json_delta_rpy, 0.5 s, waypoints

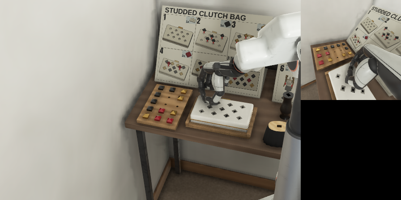R 596 13 43, -4 34 -94, 100 1 -4, 6, tips 25 47 155, 26 85 157, 9 64 89, -15 61 79, -31 59 72. Camera -431 504 1026, 73 -21 -65, -34 -94 -9

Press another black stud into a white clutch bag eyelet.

{"arm": {"position": {"x": 40.6, "y": 18.2, "z": 14.4}, "rotation": {"roll": -1.8, "pitch": -1.0, "yaw": 15.5}, "grip": 0.10, "thumb": {"thumb_x": 0.0, "thumb_y": -4.9, "thumb_z": 0.0}, "index": {"index_x": -1.0, "index_y": 6.4, "index_z": -0.4}, "middle": {"middle_x": 0.0, "middle_y": -0.2, "middle_z": 12.6}, "ring": {"ring_x": 0.1, "ring_y": -2.7, "ring_z": 10.9}, "little": {"little_x": 0.6, "little_y": -3.1, "little_z": 8.4}}}
